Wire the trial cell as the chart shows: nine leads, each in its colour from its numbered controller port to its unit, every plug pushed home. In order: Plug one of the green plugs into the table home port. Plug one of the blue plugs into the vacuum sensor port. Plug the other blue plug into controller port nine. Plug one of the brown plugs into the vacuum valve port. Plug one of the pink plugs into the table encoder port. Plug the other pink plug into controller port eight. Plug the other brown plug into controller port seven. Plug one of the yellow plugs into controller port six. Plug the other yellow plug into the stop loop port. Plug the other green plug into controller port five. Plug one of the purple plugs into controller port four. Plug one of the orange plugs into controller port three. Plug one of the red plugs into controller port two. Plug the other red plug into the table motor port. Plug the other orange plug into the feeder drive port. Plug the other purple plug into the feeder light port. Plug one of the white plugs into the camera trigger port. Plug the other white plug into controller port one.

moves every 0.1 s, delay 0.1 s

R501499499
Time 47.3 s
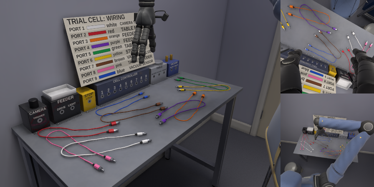C525 R506556473501600499464500407152t500408677i515590678m485590678e602447522

hold
hold
R500498498
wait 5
R501499499t500501500i500499500m500499500
R503500501t500509500i500491500m500491500
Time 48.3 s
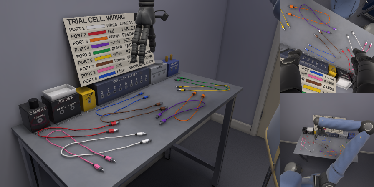C525 R506556473501600499464500407152t500408677i515590678m485590678e602447522

R506502505t500512500i500488500m500488500
R512506514500501500500t500511499i500489499m500489499
R519510524500502500500t500508499i500490499m500490499
R527513534501502501500t500507500i500489500m500489500e534521520
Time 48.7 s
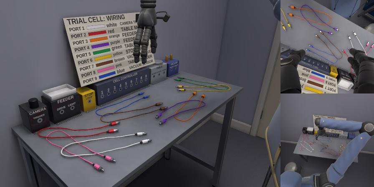C525 R510559478501600499463500407133t500421677i515577678m485577678e608452526

R534516542501503501500t500506500i500488500m500488500e542525521
R536517544501503500500t500506500i500488500m500488500e544530522
R535517543501503500500t500507500i500488500m500488500e542532519
R529515536t500508500i500488500m500488500e535528515
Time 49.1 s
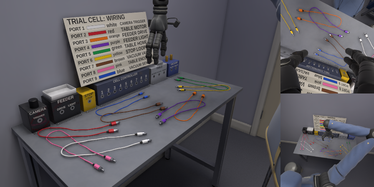C525 R524566497499600499460499408111t500429677i515563678m485563678e628464535

R522512527501502499500t500508500i500488500m500488500e525523511
R514507516t500509500i500488498m500488498
R507503508t500509500i500488493m500488493
R503500503t500510500i500488487m500488487
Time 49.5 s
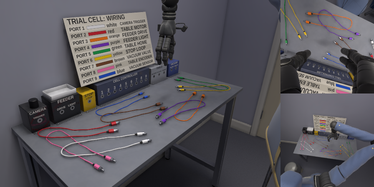C525 R532571508500600499458499409086t500439677i515548677m485548677e636471539

Rt500510500i500487485m500487485
Rt500510498i500489489m500489489
Rt500512490i500490494m500490494
Rt500512485i500491498m500491498
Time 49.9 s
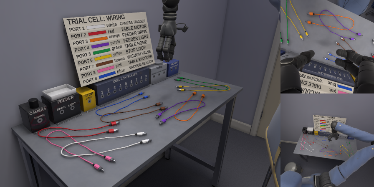C525 R533572509500600500457500409058t500452676i515532661m485532661e636471538

Rt500511485i500488500m500488500
R501497498t500510491i500495500m500495500
R501497497t500508496i500495500m500495500
R500497497t500507499i500497500m500497500
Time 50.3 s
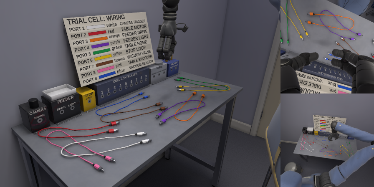C525 R533571508500600500457500409032t500467659i515522660m485522660e636471538

Rt500505500
Rt500506500
Rt500507500
hold
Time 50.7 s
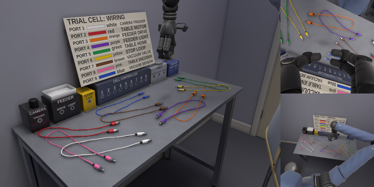C525 R533571508500600500458500409022t500474659i515519660m485519660e635470538

R501496499t500500499
R501490499t500501499i500498499m500498499e502494501
R501485498t500502500i500499500m500499500e501487501
R500480498t500502500i500498499m500498499e501483501
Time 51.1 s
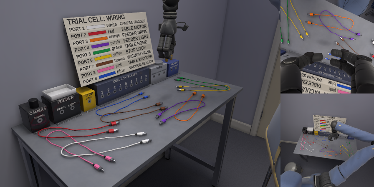C525 R533568508500600500457500409018t500477658i515518660m485518660e636467538

R500477498t500504499i500497499m500497499e502483501
R501473499t500501500i500501500m500501500e502482501
R501474499e502481501
R501477499e501482501
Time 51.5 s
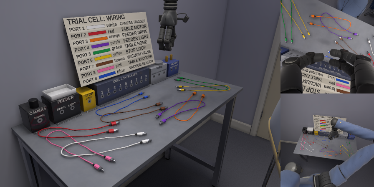C525 R533558508500600500457500409014t500480658i515517659m485517659e636457538

R500479498e501483501
R500480498e501484501
R501480498e501485502
R501479499e502484502
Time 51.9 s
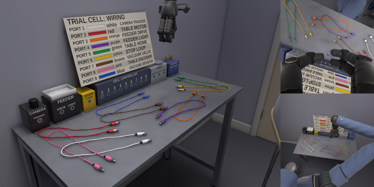C525 R533549508500600500457500409016t500480658i515518660m485518660e636449538

R501480499e501483502
R501477498e501482501
R500478498e501483501
R500481498e501485501
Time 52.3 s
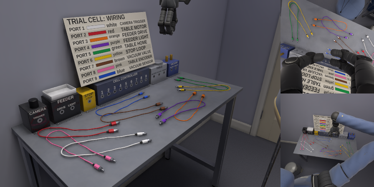C525 R533540508500600500458500409016t500480658i515518660m485518660e636440538

R501481499e502485502
R501478499e502483502
R501478498e501482502
R500477498e501481501
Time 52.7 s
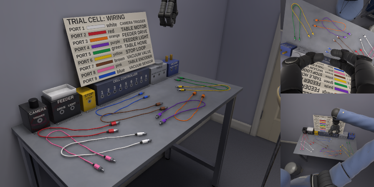C525 R533532508500600500457500409016t500480658i515518660m485518660e636431538

R500478498e501483501
R501480498e502485502
R501485498e501485502
R501490499e501491502
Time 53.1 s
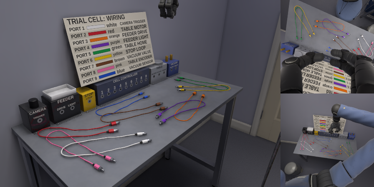C525 R533523508500600500457500409016t500480658i515518660m485518660e636422538

hold
R500498498
hold
hold
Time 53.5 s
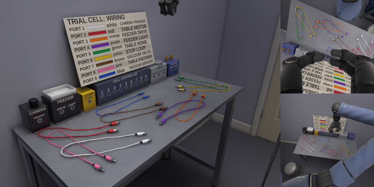C525 R533522508500600500457500409016t500480658i515518660m485518660e635421538

R501498498
R502501500
R503505504
R504513510500501500500
R506522516
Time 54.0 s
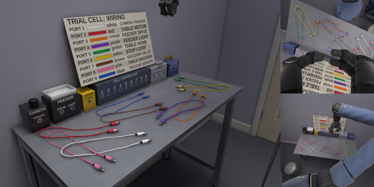C525 R533524510500600500457500410016t500480658i515518660m485518660e637424539

R510531524501501500500e512524509
R512536530e516528510
R513539534501502501500e518533510
R515540536e519536509
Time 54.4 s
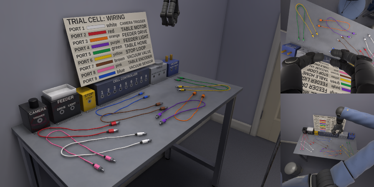C525 R537539522500600500456500410016t500480658i515518660m485518660e642436543

R515540537501502500500e518539509
R514540537501502500500
R514541538501502500500
R515541537501502501500
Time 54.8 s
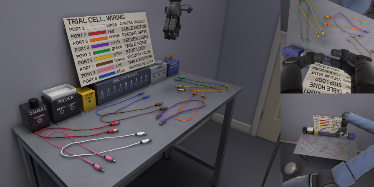C525 R543558539500600499453500412016t500480658i515518660m485518660e648450546

R515540537501502501500
R515539537502502500500
R514540538502502500500
R514540537501502501500
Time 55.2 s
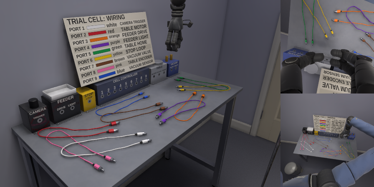C525 R549577556501600499450500413016t500480658i515518660m485518660e652460547

R515539534501502501500
R515538531
R512532525502501501500e499519502
R508524519e499520502
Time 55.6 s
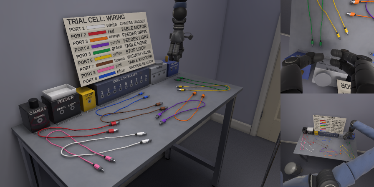C525 R555595571500600499448499414016t500480658i515518660m485518660e652466548

R505518515e498514501
R502512511501501501500e495509501
Re496505501
R500498499
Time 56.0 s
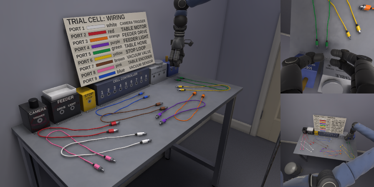C525 R556602577500600500447500415016t500480658i515518660m485518660e652470548

hold
hold
R503507497502500499500
R506517495504499497500e493509502
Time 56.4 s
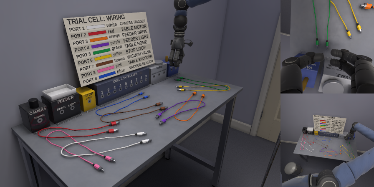C525 R556602577500600501447500415016t500480658i515518660m485518660e651470549

R507520494504499497500e495512502
R508521494504500498500e495512501
R506520495504500498500e495510502
R505519496503499499500e493511501
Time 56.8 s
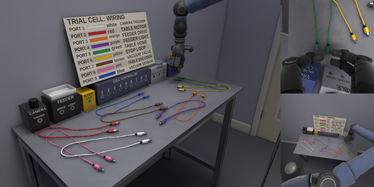C525 R559612575504600506448508415016t500480658i515518660m485518660e649475549

R504519497502499499500
R502519498
R501516498501500500500
R501511499
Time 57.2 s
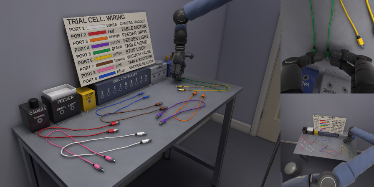C525 R560621575506599509449510415016t500480658i515518660m485518660e646477549

R501506499
R500502499
R500500498
hold
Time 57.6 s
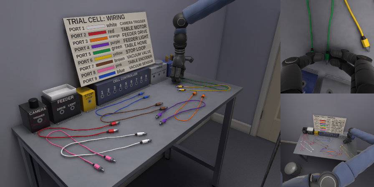C525 R560625575505599509449511415016t500480658i515518660m485518660e645478549

R501499499
hold
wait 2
R501499498
R501501498
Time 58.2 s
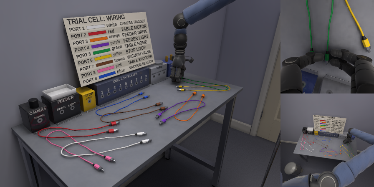C525 R560625575505599509449511415016t500480658i515518660m485518660e645478549

R502503499
R502503499
R501498499
Rm500501501
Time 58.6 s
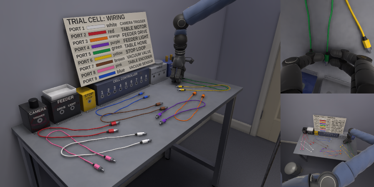C525 R560626574505599509449510415016t500480658i515518659m485518659e645478549

Ri500501501
hold
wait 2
R501498498t500505501i500496501m500496501
R502498498
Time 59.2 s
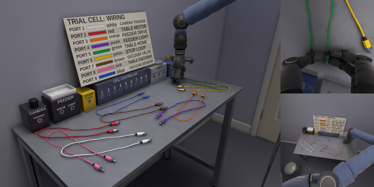C525 R561626574505599509449510415015t500481658i515518660m485518660e645478549

Ri500495500m500495500e501506499
R501498499t500504500i500495500m500495500
Rt500504500i500495500m500494500
Rt500499500i500495500m500500499e501505499
